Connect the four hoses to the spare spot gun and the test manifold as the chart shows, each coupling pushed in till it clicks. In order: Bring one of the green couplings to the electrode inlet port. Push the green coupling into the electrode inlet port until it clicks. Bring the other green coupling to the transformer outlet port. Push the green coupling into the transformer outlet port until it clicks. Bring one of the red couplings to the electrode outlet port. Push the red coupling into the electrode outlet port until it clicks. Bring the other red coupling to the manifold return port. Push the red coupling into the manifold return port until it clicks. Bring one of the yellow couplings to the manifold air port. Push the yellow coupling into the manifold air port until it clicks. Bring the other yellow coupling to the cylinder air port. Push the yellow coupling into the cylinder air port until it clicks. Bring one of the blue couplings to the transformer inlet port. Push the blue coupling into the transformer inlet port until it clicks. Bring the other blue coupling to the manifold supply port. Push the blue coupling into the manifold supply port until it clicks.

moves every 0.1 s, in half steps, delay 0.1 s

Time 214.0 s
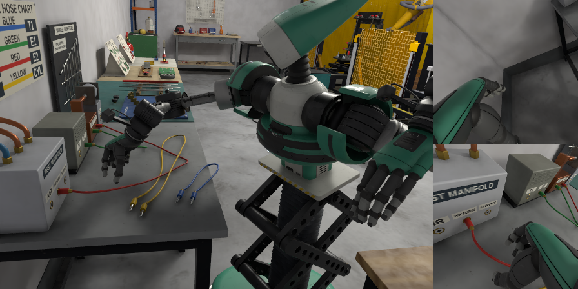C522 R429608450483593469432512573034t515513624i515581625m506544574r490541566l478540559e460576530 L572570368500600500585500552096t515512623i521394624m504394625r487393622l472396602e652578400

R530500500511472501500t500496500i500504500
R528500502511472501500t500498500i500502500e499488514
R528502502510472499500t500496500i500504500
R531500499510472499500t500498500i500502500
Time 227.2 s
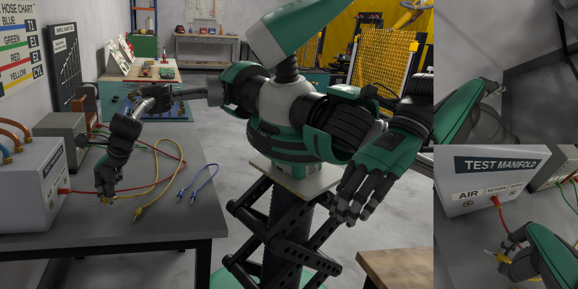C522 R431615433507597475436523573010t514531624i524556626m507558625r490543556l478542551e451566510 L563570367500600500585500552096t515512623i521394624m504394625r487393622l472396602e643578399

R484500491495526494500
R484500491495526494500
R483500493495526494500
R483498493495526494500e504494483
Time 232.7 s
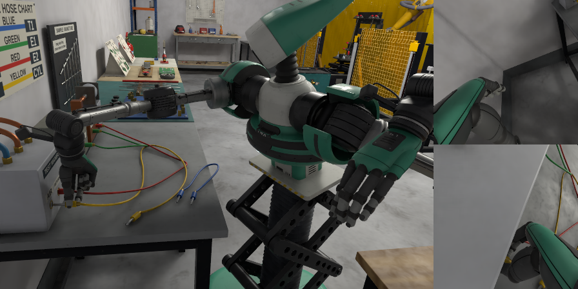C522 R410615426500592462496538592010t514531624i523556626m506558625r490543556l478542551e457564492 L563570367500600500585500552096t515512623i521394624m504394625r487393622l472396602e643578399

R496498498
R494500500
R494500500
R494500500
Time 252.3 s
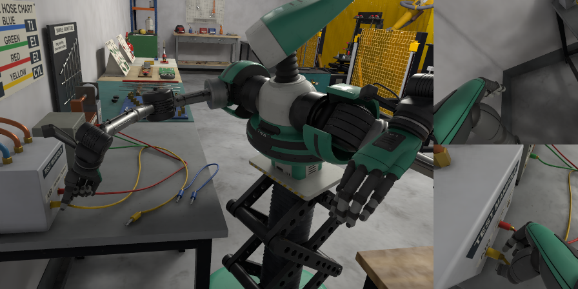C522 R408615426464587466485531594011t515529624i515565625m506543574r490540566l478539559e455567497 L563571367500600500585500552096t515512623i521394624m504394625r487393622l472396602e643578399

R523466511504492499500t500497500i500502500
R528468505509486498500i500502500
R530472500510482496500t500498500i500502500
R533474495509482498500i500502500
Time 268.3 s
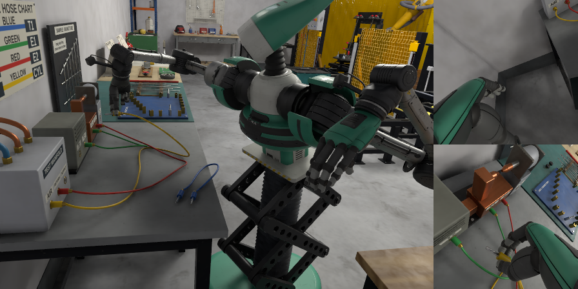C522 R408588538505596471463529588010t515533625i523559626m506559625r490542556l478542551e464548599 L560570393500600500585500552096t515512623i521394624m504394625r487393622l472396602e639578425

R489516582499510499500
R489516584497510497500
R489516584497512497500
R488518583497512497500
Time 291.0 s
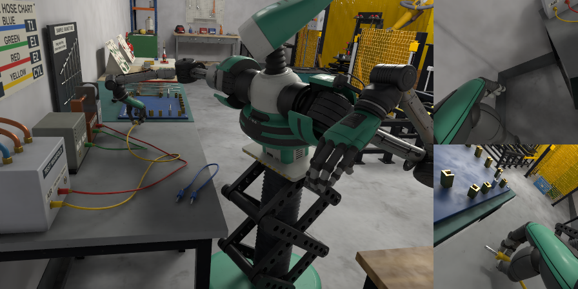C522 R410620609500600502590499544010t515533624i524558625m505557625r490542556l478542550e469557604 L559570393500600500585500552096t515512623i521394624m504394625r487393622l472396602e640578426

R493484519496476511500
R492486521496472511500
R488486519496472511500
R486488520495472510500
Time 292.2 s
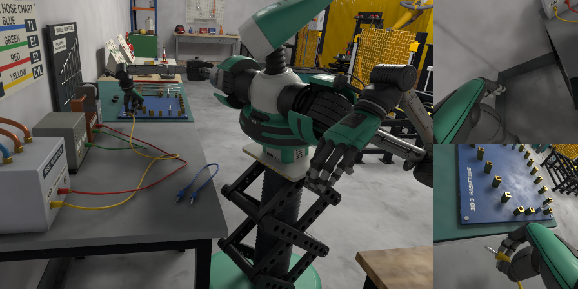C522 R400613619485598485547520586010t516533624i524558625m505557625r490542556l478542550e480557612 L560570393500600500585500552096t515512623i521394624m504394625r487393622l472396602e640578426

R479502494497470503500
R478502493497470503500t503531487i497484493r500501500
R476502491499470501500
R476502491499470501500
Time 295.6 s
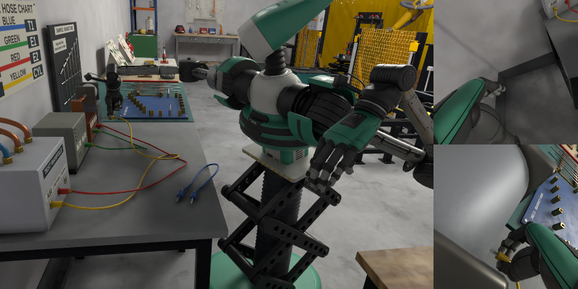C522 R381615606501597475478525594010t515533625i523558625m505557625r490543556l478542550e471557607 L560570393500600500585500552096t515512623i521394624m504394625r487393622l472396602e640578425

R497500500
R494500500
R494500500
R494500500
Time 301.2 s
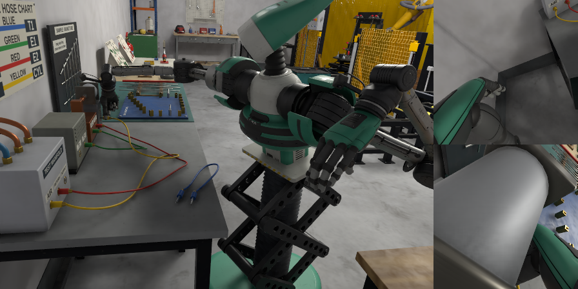C522 R376615606501597475480525595021t515528624i523564625m506564625r490540565l478540558e466557602 L560570393500600500585500552096t515512623i521394624m504394625r487393622l472396602e640578425

R504488504
R507482507t501500500m500501500l501499501
R511480506498502504500
R512482505498504510500t500499500
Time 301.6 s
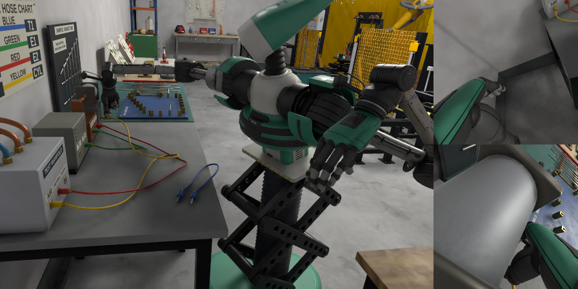C522 R377613607500597475480525595022t515528624i523565625m506565625r490540566l479539559e467557603 L560570393500600500585500552096t515512623i521394624m504394625r487393622l472396602e640578425

R512488505498506515500
R511492504496508522500
R512494505496508525500
R511494504496508525500
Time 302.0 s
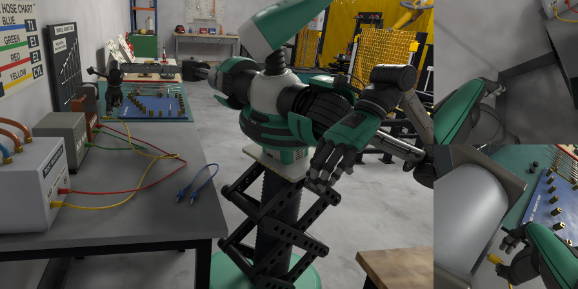C522 R378610607488596473481524595023t515528624i523565625m506566625r490540566l479539560e474557609 L560570393500600500585500552096t515512623i521394624m504394625r487393622l472396602e640578425

R510496502494510524500
R508498501494510524500
R507500502496508522500
R506500500496506520500
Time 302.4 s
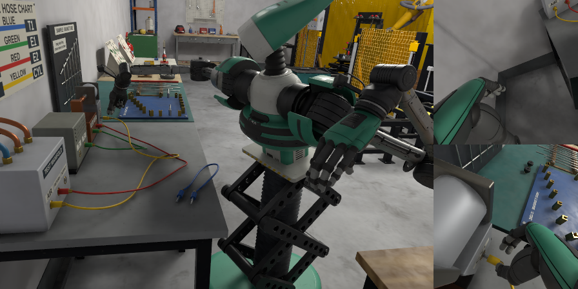C522 R380609608469591472483524596023t515527624i523565625m506566625r490540566l479539560e483557615 L560570393500600500585500552096t515512623i521394624m504394625r487393622l472396602e640578425

R506500500496506514500
R503500500498504510500
hold
hold
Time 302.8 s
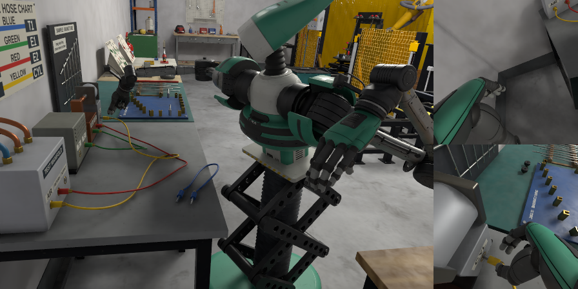C522 R380609608457586471484524596023t515527624i523565625m506566625r490540566l479539560e488557617 L560570393500600500585500552096t515512623i521394624m504394625r487393622l472396602e640578425

hold
Rt500498501i500505501m500498499
R500498500t500487502i499516503m499487489
Rt500473502i497529502m499481473
Rt500467499i493531498m500484461
Rt500474496i494522495m501492468
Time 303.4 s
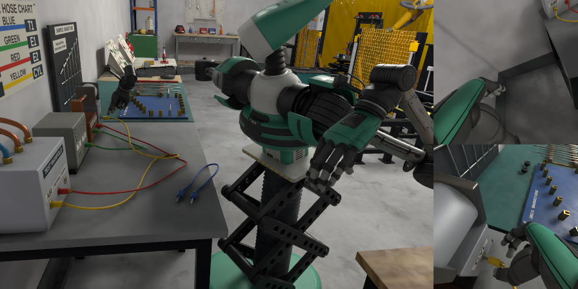C522 R380609608457586471484524596039t515514627i522583628m505552611r490540566l479539560e488557617 L560570393500600500585500552096t515512623i521394624m504394625r487393622l472396602e640578425

Ri495511497m501498479
Rm500499491
Rm500500495
Rt500506501i500499500
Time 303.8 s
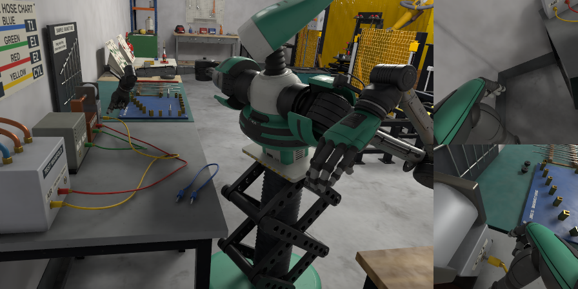C522 R380609608457586471484524596071t515488623i515606624m506544576r490540566l479539560e488557617 L560570393500600500585500552096t515512623i521394624m504394625r487393622l472396602e640578425

Rt500512501i500494501m500500499
Rt500516501i500490501
Rt500514501i500490500
Rt500513500
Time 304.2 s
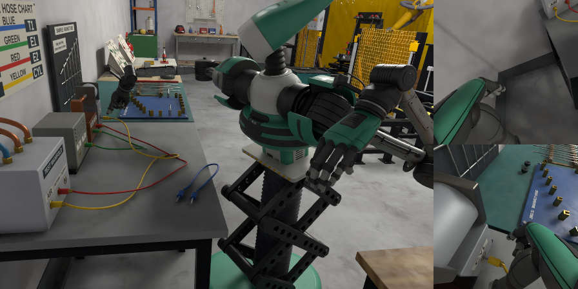C522 R380609608457586471484524596059t515497624i515598626m506544574r490540566l479539560e488557617 L560570393500600500585500552096t515512623i521394624m504394625r487393622l472396602e640578425

Rt500512500i500492499
Rt500511500i500489500
Rt500510500i500489500
Rt500509500i500488500
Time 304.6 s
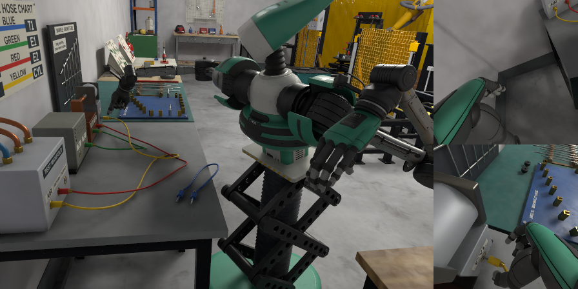C522 R380609608457586471484524596034t515515624i515584625m506544574r490540566l479539560e488557617 L560570393500600500585500552096t515512623i521394624m504394625r487393622l472396602e640578425

Rt500508500i500488500
Rt500508500i500488500
Rt501504499i501494499
Rt500499500i499498500
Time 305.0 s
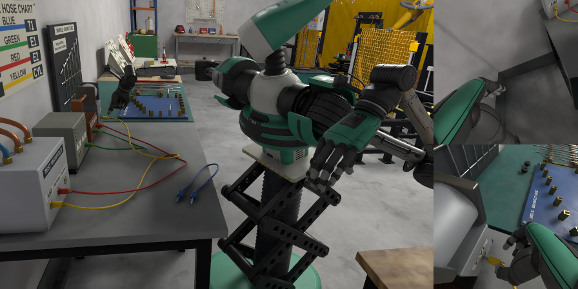C522 R380609608457586471484524596015t515526625i515569626m506544574r490540566l479539560e488557617 L560570393500600500585500552096t515512623i521394624m504394625r487393622l472396602e640578425

Rt500501500i500498500
Rt501512497i501487497m500500498r500500498l500500498
Rt500503500i500498500m500500501r499500500l500501500
Rt501507498i501493498m500500499r500500499l500500499
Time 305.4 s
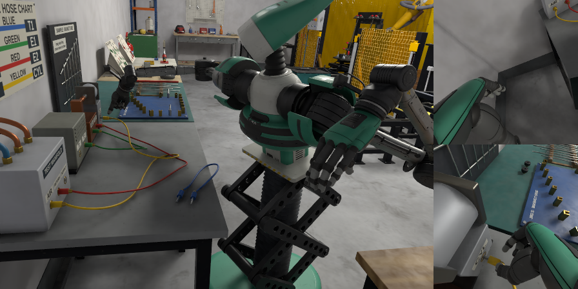C522 R380609608457586471484524596008t515530624i516562625m506544574r490540565l479539559e488557617 L560570393500600500585500552096t515512623i521394624m504394625r487393622l472396602e640578425

Rt499496501i499505501m500500501r500500501l500500501
Ri499504501
hold
Rt500498501
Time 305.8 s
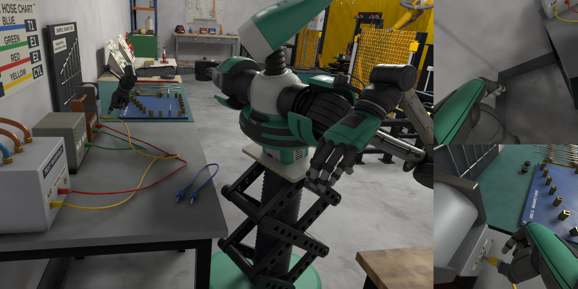C522 R380609608457586471484524596005t515533623i516561624m506544574r490540565l479539559e488557617 L560570393500600500585500552096t515512623i521394624m504394625r487393622l472396602e640578425

hold
R501504499
R501510499
R503514497
R503518495
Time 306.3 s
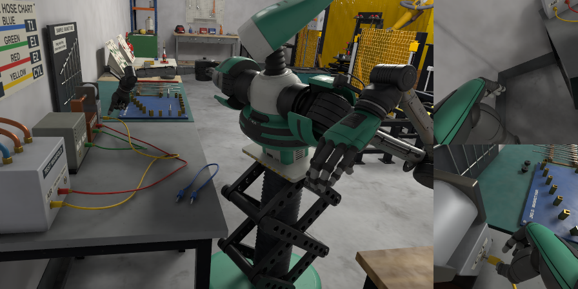C522 R380610608457586471484524596009t515530625i515564625m506544574r490540566l479539560e488557617 L560570393500600500585500552096t515512623i521394624m504394625r487393622l472396602e640578425

R503520495
R504520496
R503514497
R503510497
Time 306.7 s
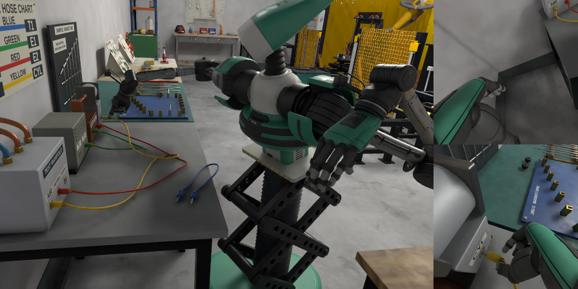C522 R381614607457586471484524596009t515530625i515564625m506544574r490540566l479539560e488557617 L560570393500600500585500552096t515512623i521394624m504394625r487393622l472396602e640578425

R501506499
hold
R500500500
Rt500503500i500498500
Rt500506500i500495500
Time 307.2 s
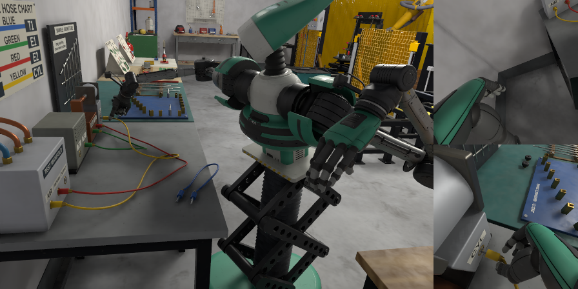C522 R381616606457586471484524596009t515529625i515564625m506544574r490540566l479539560e488557617 L560570393500600500585500552096t515512623i521394624m504394625r487393622l472396602e640578425

Rt500506500
Rt500504500i500495500
Rt501500499i501495500
Ri501495500
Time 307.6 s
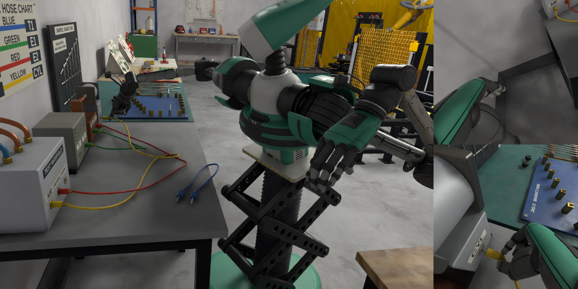C522 R381616606457586471484524596003t515533625i516559626m506544574r490540566l479539560e488557617 L560570393500600500585500552096t515512623i521394624m504394625r487393622l472396602e640578425

Ri500495500
Rt501509498i501495498m500500499
Rt501514497i502491496m500500497r500500497l500500497
Rt501512498i502493497l501500497
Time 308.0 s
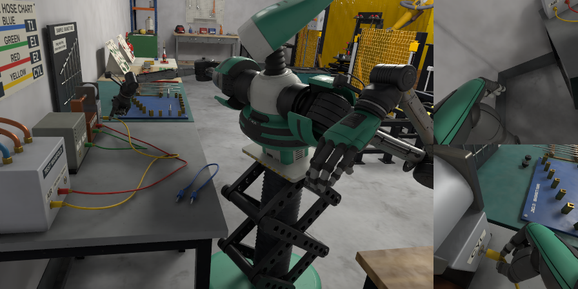C522 R381616606457586471484524596002t515532624i516555626m506544574r490540566l479539560e488557617 L560570393500600500585500552096t515512623i521394624m504394625r487393622l472396602e640578425

Ri501492497m500500497r500500497
Rt501510497i501491497m500500497r500500497l501501498
Ri501490497m500500497l501500498
Rt501512496i501489496m500500497r500500497l500500498
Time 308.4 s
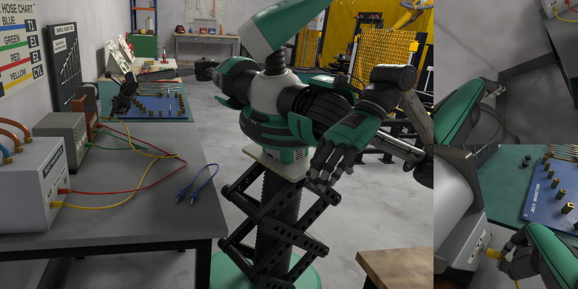C522 R381616606457586471484524596000t515535625i516556626m506544570r490540562l479539556e488557617 L560570393500600500585500552096t515512623i521394624m504394625r487393622l472396602e640578425

R494500500t502516495i502484494m500500497r500500497l500500498
R485500498t502517494i503484493m500500497l500500498
R479498497t503519494i503482493m500500497r500501498l500501498
R478498496500500500500t505521492i504480491m500500497r500501498
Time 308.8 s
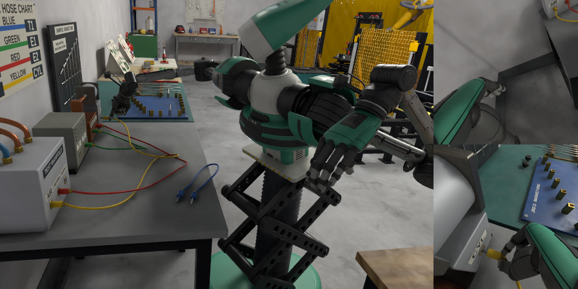C522 R381616606457586471484524596000t513535624i516555626m506544566r490540559l479540553e487557617 L560570393500600500585500552096t515512623i521394624m504394625r487393622l472396602e640578425

R480498496t506524491i504478490m500501498l500501499
Rt507527489i505476488m500501498r500501499l500501499
Rt507528488i505475487
R480498496r499501499l500501499
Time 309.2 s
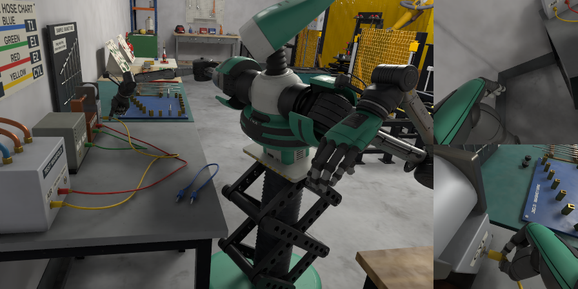C522 R380616607458587472486524596000t511535624i516554625m506545563r490542557l478541551e486557616 L560570393500600500585500552096t515512623i521394624m504394625r487393622l472396602e640578425

R479498494r499501499
hold
hold
hold
R478498493
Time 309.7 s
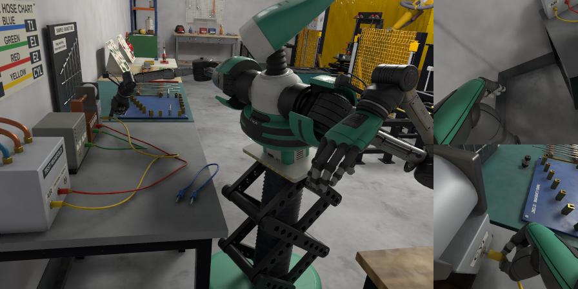C522 R380616607459587472486524596000t510535624i516554625m506545563r490542556l478542551e485557616 L560570393500600500585500552096t515512623i521394624m504394625r487393622l472396602e640578425

hold
hold
hold
hold
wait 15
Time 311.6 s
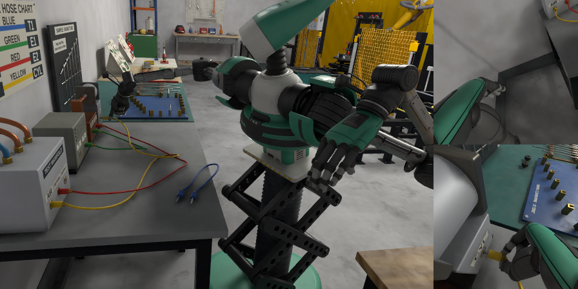C522 R380616607459587472486524596000t510535624i516554625m506545563r490542556l478542551e485557616 L560570393500600500585500552096t515512623i521394624m504394625r487393622l472396602e640578425

hold
hold
R479498492
hold
hold
R478498493
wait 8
R478498490
hold
hold
hold
hold
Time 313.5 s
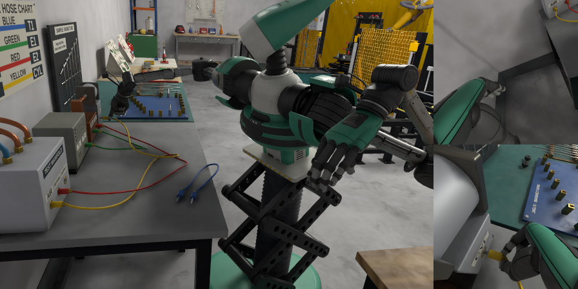C522 R380616606459587472486524596000t510535624i516554625m506545563r490542556l478542551e485557616 L560570393500600500585500552096t515512623i521394624m504394625r487393622l472396602e640578425

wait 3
R476498491
hold
hold
R492502497499498501500
R488500492498498504500
R485498492
hold
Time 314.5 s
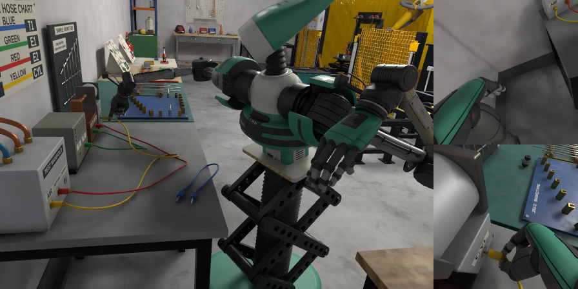C522 R380616606458587472486524596000t511536624i516554625m506545563r490542556l478542551e485557616 L560570393500600500585500552096t515512623i521394624m504394625r487393622l472396602e640578425

hold
hold
R482498492
R476498491
R475498490
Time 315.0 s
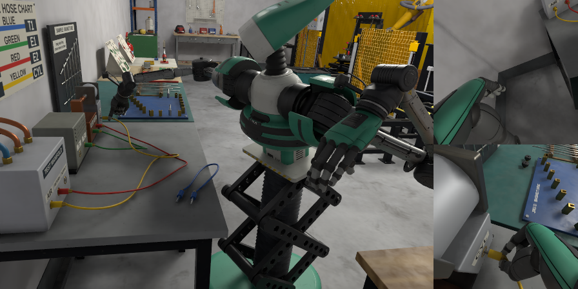C522 R380616606458587472486524596000t511536624i516554625m506545563r490542556l478542551e485557616 L560570393500600500585500552096t515512623i521394624m504394625r487393622l472396602e640578425

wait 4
R476498491
hold
hold
hold
R475498490
hold
hold
hold
R478498490
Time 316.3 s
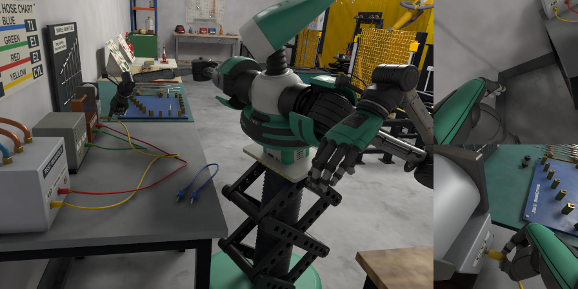C522 R379616606458587473487524596000t511536624i516554625m506545563r490542556l478542551e484557615 L560570393500600500585500552096t515512623i521394624m504394625r487393622l472396602e640578425

hold
hold
hold
hold
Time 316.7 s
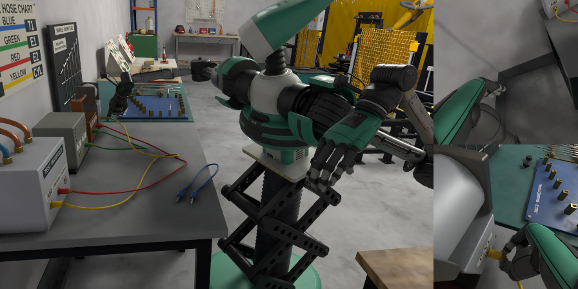C522 R378616606458586472486524596000t512536624i516554625m506545563r490542556l478542551e484557615 L560570393500600500585500552096t515512623i521394624m504394625r487393622l472396602e640578425

R486498493
R485498492
R482498492
R479498492
hold
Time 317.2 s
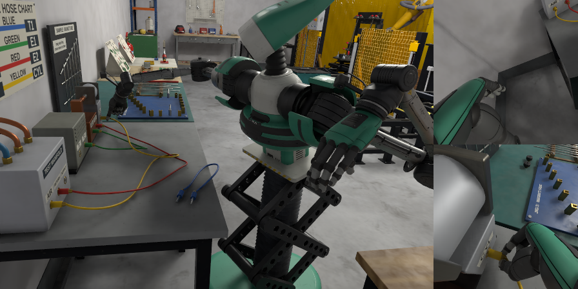C522 R378616606458586472486524596000t512536624i516554625m506545563r490542556l478542551e483557615 L560570393500600500585500552096t515512623i521394624m504394625r487393622l472396602e640578425

R481498490
R479498492
R479498492
R476498491
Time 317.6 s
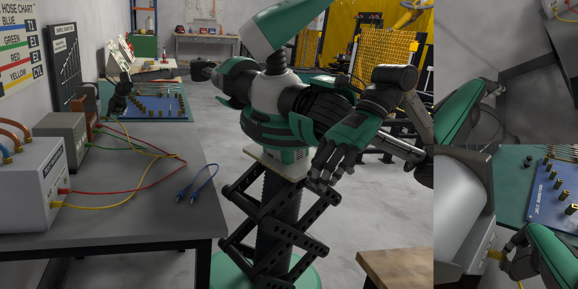C522 R377616606458587472486524596000t511536624i516554625m506545563r490542556l478542551e483557614 L560570393500600500585500552096t515512623i521394624m504394625r487393622l472396602e640578425

hold
hold
R476498491
R475498490
hold
R475498490498496504500
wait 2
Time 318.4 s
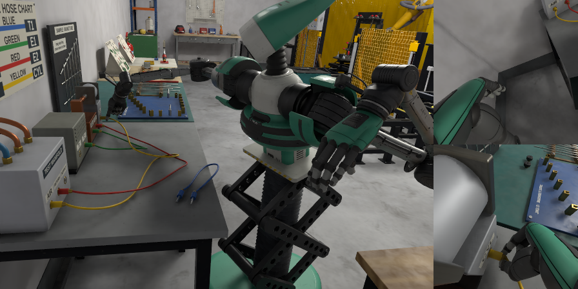C522 R377616606459587472486524596000t511536624i516554625m506545563r490542556l478542551e482557614 L560570393500600500585500552096t515512623i521394624m504394625r487393622l472396602e640578425

R478498490
R482498492
R488498492
R493498493
R498498494
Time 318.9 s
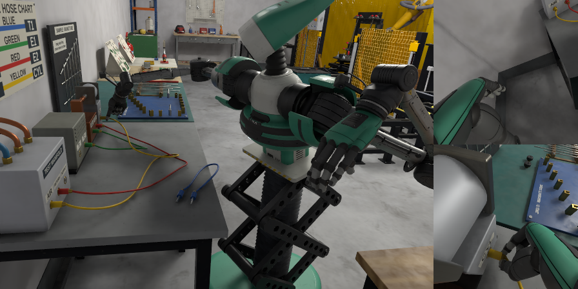C522 R377616605458586472486524596000t512536624i516554625m506545563r490542556l478542551e483557614 L560570393500600500585500552096t515512623i521394624m504394625r487393622l472396602e640578425

R502498496
R504498496
R509496498
R510496499
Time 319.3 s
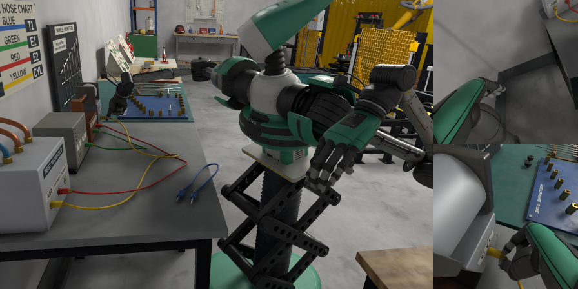C522 R378616605458586471485524596000t514538623i517554625m506545563r490542556l478542551e484557615 L559570393500600500585500553096t515512623i521394624m504394625r487393622l472396602e640578426

hold
R507498502
R506498500
hold
hold
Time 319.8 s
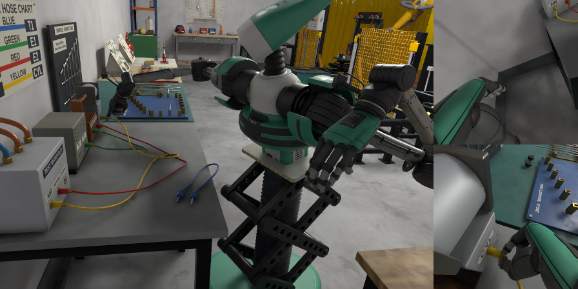C522 R378616605457586471484524596000t514538623i517554625m506545563r490542556l478542551e485557616 L559570393500600500585500552096t515512623i521394624m504394625r487393622l472396602e640578425

R503498500
hold
hold
hold
R501498499
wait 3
R500498500
hold
hold
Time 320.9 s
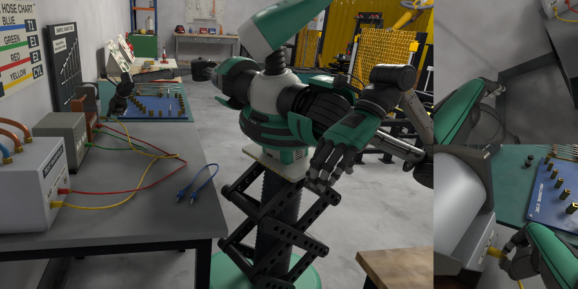C522 R378616605458586471485524596000t513538623i517554625m506545563r490542556l478542551e484557615 L560570393500600500585500552096t515512623i521394624m504394625r487393622l472396602e640578425

hold
R501498499t505524490r500501500
Rt504518493i503482491m500500502r500500501l500499501
Rt502504498i500497497m500499507r500499504l501499502
Rt501493501i498509500r500498508l501498507
Rt500490501i497510500m500499508r500499505l500498505
Rt500489502i498510501m500499504
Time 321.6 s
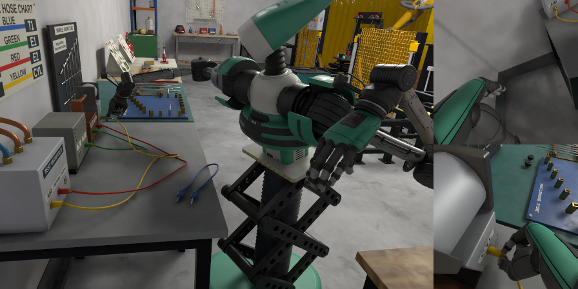C522 R378616604458586471484524596000t515537623i517557624m506544568r490541560l479540554e484557615 L560570393500600500585500552096t515512623i521394624m504394625r487393622l472396602e640578425

Rt500495501m500499503r500500502l500500502
Rt500499500i500501500m500500502
Ri500499500r500500502l501500502
Rr500500502
